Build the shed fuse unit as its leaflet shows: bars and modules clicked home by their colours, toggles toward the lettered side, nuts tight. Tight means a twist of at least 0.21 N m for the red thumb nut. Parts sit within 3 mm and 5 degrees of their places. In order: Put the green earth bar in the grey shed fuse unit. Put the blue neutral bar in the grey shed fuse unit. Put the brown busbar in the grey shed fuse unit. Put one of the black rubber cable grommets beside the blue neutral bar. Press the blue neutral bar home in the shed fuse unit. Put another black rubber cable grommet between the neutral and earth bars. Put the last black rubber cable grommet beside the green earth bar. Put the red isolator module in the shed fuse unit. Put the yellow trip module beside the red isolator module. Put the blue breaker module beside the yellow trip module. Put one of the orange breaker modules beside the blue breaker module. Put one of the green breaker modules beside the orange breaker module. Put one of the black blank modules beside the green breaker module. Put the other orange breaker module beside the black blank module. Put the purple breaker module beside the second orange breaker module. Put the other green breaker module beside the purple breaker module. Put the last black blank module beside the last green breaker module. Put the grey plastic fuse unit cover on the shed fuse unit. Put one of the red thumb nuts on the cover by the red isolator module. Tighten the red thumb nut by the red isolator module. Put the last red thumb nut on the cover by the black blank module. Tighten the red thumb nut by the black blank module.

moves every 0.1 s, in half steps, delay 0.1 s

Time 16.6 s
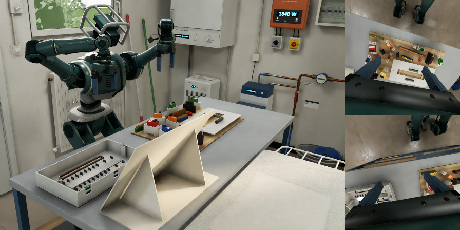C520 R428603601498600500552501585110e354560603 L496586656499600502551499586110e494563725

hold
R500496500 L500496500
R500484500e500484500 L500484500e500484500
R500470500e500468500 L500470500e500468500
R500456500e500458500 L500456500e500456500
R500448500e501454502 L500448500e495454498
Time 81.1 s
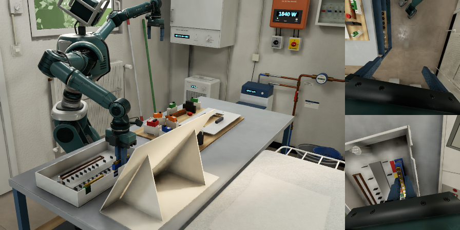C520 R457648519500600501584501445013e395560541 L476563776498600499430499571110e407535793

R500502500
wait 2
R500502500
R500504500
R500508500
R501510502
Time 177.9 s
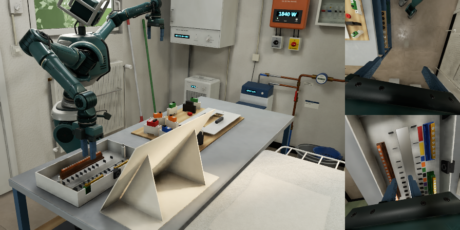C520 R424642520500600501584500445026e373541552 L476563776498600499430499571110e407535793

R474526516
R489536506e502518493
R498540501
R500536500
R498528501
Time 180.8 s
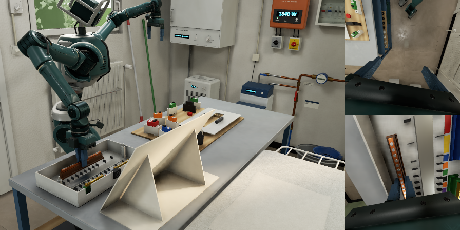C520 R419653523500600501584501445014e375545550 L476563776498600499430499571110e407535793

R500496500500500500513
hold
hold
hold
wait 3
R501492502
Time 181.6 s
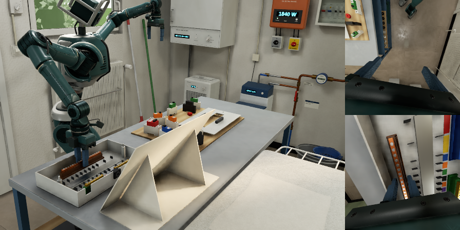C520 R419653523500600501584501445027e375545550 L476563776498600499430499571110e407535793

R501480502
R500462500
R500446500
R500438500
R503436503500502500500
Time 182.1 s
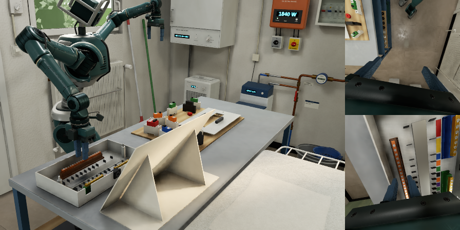C520 R419642523500600501584501445027e371540554 L476563776498600499430499571110e407535793

R519450510502508499500
R535466519502514499504
R556486528501522502500
R572496539500530500500e544496481
R586500547500536500500e553504476
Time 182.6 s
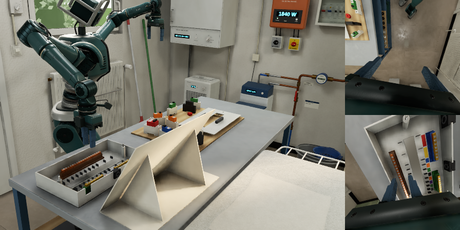C520 R430634529500600502574501433031e375536554 L476563776498600499430499572110e407535793

R590500547500538500500
R591502549500538500500
R593500548500540500500
R594498550499540498500
R591498549499538498505
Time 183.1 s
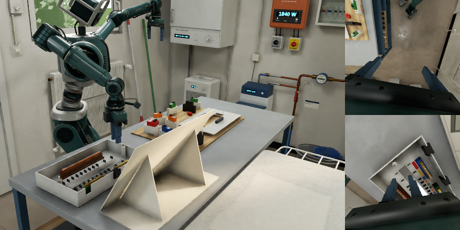C520 R454634542500600501547501412031e392539548 L476563776498600499430499571110e407535793

R591498549500538500500
R591498549502540499500
R592500551501540497500
R592500551499538498500
R594500550500538500500
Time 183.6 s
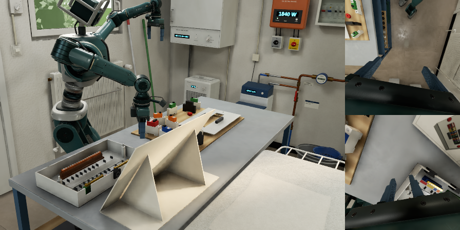C520 R479634556501600501514501401036e410554542 L476563776498600499430499571110e407535793

R594500550500538500500
R591502549499538498500e580674515
R589502548499538498504
R594502550499538498500
R591504549500538500500
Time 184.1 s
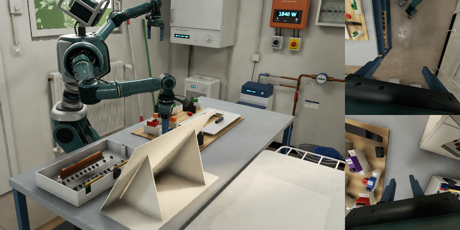C520 R503634568501600501479502402040e431591548 L476563776498600499430499572110e407535793

R586510547498534501500
R573512541497528499500
R554510529499520498500
R534504517499514498500
R517502506499506498503
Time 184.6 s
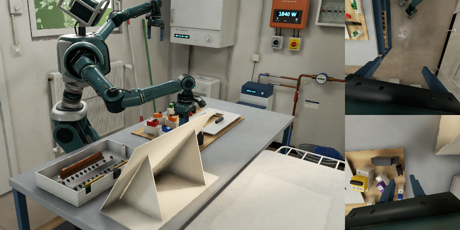C520 R519636577501600501457501410040e448599561 L476563776498600499430499571110e407535793

R507500502
R501500502499500498495
R500500500
hold
hold
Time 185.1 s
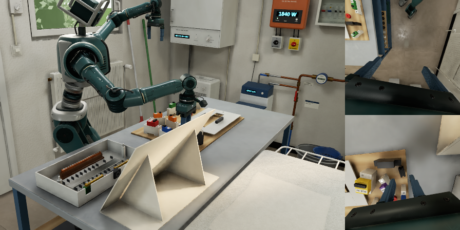C520 R520637578502600500456501410038e449599562 L476563776498600499430499571110e407535793

hold
R501506502500498500497
R499512503500496500490
R500526504500494500500
R500536504500494500500
R499548503
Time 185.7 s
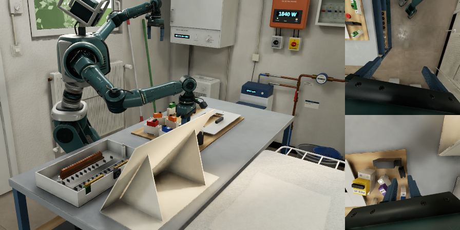C520 R520640578502600500459501409028e448601562 L476563776498600499430499571110e407535793

R499552503500498500500
R501550502
R500544500
R500532500
R500518500
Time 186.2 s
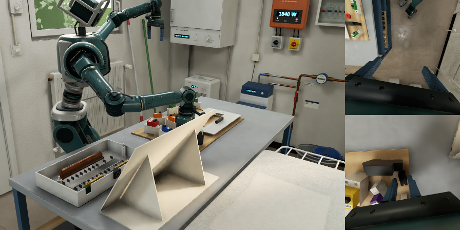C520 R520652579502600500460501408028e447604563 L476563776498600499430499571110e407535793

R500508500
hold
hold
R500500500500500500481
hold
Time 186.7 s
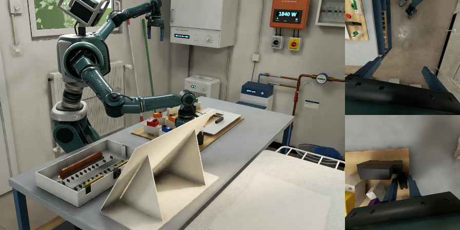C520 R520654579502600500460501408028e446605563 L476563776498600499430499571110e407535793

hold
hold
hold
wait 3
R500492500
R500480500
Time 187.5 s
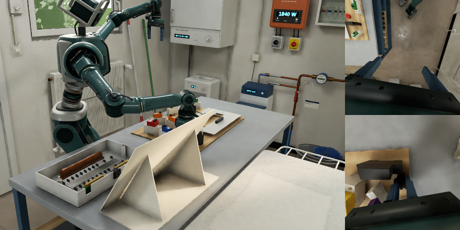C520 R520654579502600500460501408017e446604563 L476563776498600499430499571110e407535793

R500460500
R499444498
R499434498
R496430495500498500500
R488440485501492502500
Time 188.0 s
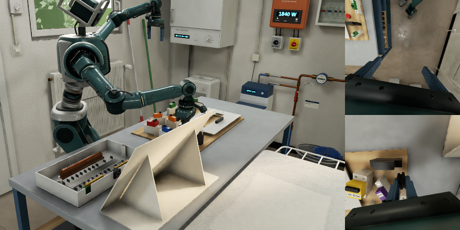C520 R520640578502600500461501408017e448600561 L476563776498600499430499571110e407535793

R476454471501486502500
R459474449500480500500e458466456
R446490431500472500500
R436496422500466500500
R433498418500464500500
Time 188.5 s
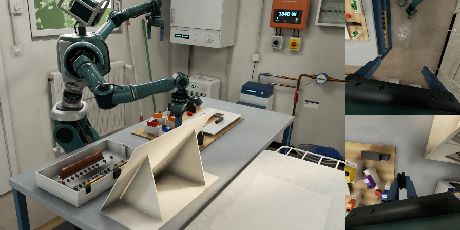C520 R508633564502600501481501402017e436591550 L476563776498600499430499571110e407535793

R431500415500462500500
R433502414503462501500
R433500414501462502500
R433496414500464500500
R431496413500462500500
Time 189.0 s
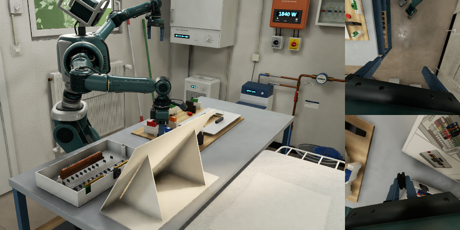C520 R490633542501600501515501401017e416569541 L476563776498600499430499571110e407535793

R431498415500462500500
R431500415500462500500
R431500415500462500500
R432498417500464500500
R432500417500462500500
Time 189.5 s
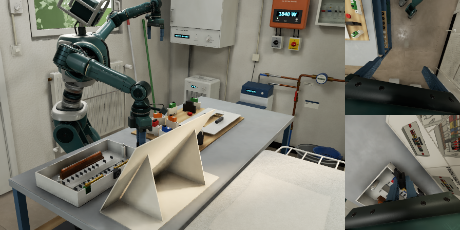C520 R472633519501600502546501411017e406553542 L476563776498600499430499571110e407535793

R431500415500462500500
R433502412498462501500
R433508412498462501500
R433514414498462501500
R441518424500466500500
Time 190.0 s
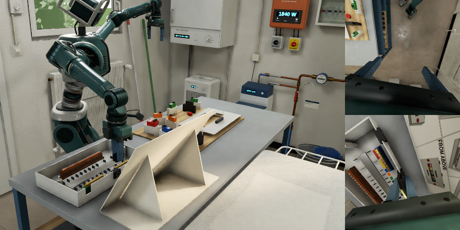C520 R454634496501600502573501432017e402553542 L476563776498600499430499571110e407535793

R450516436500470500500
R464510456499478503500
R479504472499486503500
R491500486
hold
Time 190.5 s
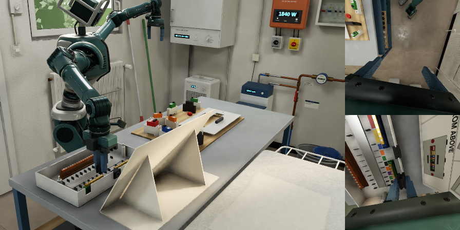C520 R446637485500600502584501445017e403558541 L476563776498600499430499571110e407535793

hold
hold
B498498500
B492491500
B485482500
B480476500
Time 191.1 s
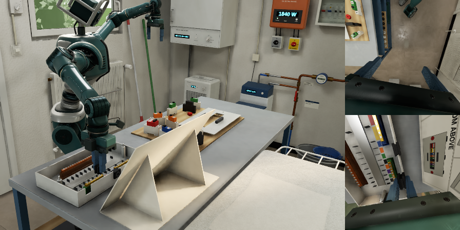C520 R443636482499600501584501445017e401558537 L474564773498600499430499571110e405535789

B479475500
B483480500
B491489500
hold
hold
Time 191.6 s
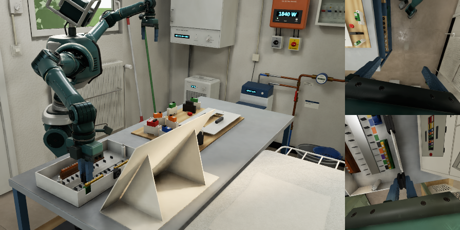C520 R437637471500600502584501445017e395558528 L468563762498600499430499572110e399535780

hold
hold
hold
hold
R500502500
R500506500
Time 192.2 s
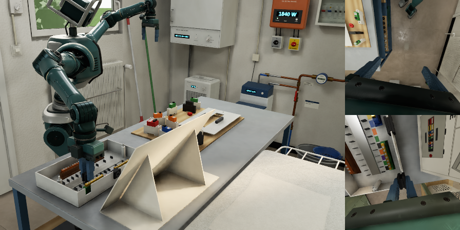C520 R438636472499600502584501445017e396558528 L468563763498600499430499571110e400535780

R500512500
R498514501
R498516501
R498516501
R500514500
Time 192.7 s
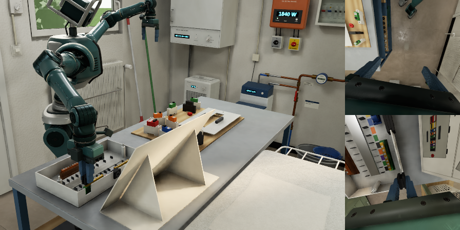C520 R438640472500600502584501445017e396559528 L468563763498600499430499571110e400535780

R500512500
R500512500
R500510500
R500510500
R500508500
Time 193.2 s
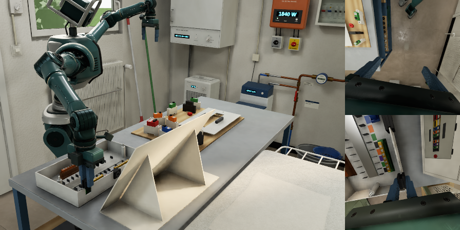C520 R437643472499600502584501445017e397560528 L468563763498600499430499571110e400535780

R500506500
R500504500
hold
hold
hold
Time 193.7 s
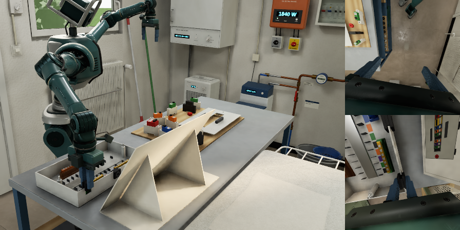C520 R437644472499600502584501445017e397561528 L468563763498600499430499571110e400535780

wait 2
R500502500
R500506500
R500512500
R500514500
R500516500
R500516500
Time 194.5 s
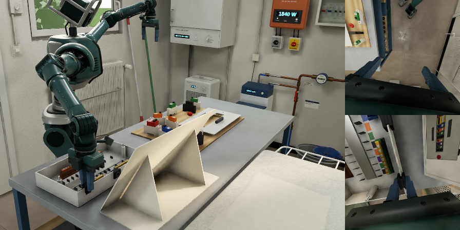C520 R437647472499600502584501445017e398562527 L468563763498600499430499572110e400535780

R502514499
R502512499
R500510500
R500510500
R501510502
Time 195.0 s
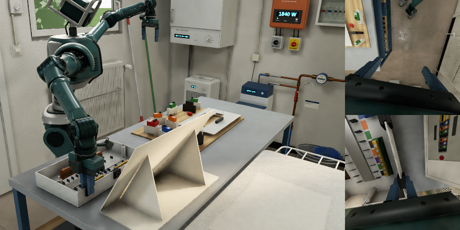C520 R438649472500600502584501445017e399563527 L468563763498600499430499571110e400535780

R501512502
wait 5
R501508502
R501504502
R501502502
R501498502
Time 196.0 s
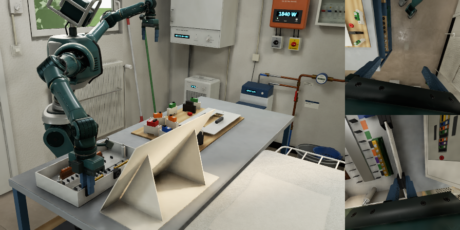C520 R438649472500600502584501445017e399563527 L468563763498600499430499571110e400535780

R500496500
R500496500
hold
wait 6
R500502500
R500506500
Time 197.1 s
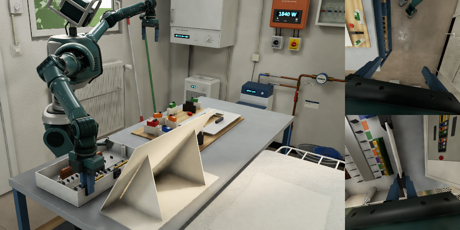C520 R438649472499600502584501445017e399563527 L468563763498600499430499572110e400535780

R500508500
R500508500
hold
hold
R498504501
R498502501
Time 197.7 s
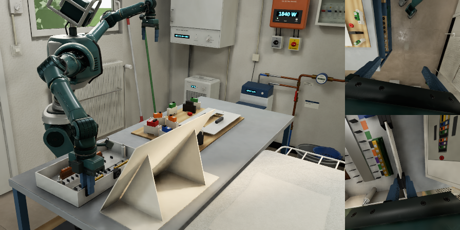C520 R438649472500600502584501445017e399563527 L468563763498600499430499571110e400535780

hold
hold
R500502500500500500515
R500502500500500500511
hold
hold
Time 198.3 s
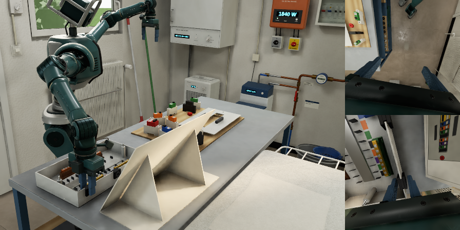C520 R438649472500600502584501445028e399563527 L468563763498600499430499571110e400535780

R500494500
R500486500
R500472500
R500456500
R501444504
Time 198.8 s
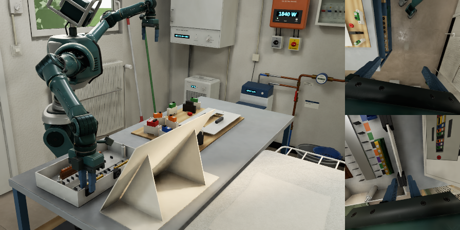C520 R438644472500600502584501445028e397560528 L468563763498600499430499571110e400535780

R504444509
R507456523500498500505
R513472544
R521486567
R526494586501498502500
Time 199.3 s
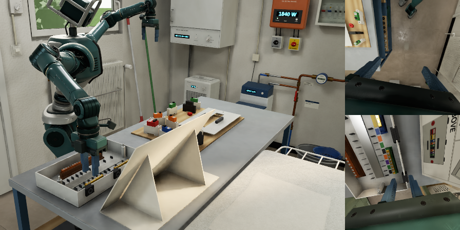C520 R440634481500600501584501446033e392551530 L468563763498600499430499572110e400535780

R531498599503498501503e479468512
R531500606502496499500
R533500605502496499503
R531500606500498500500
R531500604500498500500
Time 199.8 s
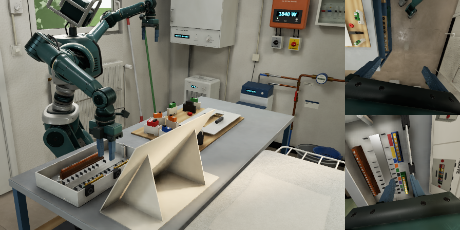C520 R448634508499600501586501448039e389543533 L468563763498600499430499571110e400535780

R531500606
R533500605502498499505
R533500605502496499500
R531500604502496499503
R531500604
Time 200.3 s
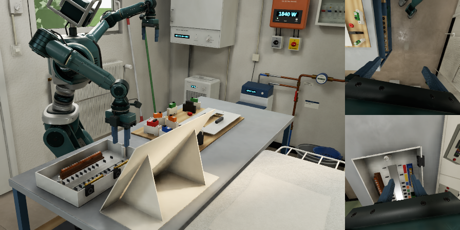C520 R457634535500600501587501451047e393541533 L468563763498600499430499571110e400535780

R531502606500498500503e532530488
R531502606500498500500
R533500605502498499503
R534500607502496499500
R533500603501496502503
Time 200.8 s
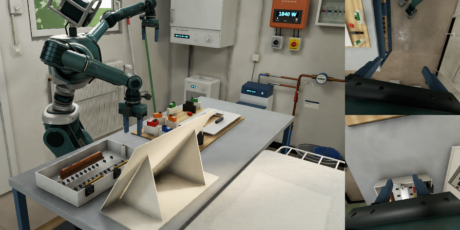C520 R465634563500600502588501453053e404554530 L468563763498600499430499571110e400535780

R528502592
R527502588e563676513
R529502594501498497500
R533500605499496498505e590624558
R532504608500496500500e595580565
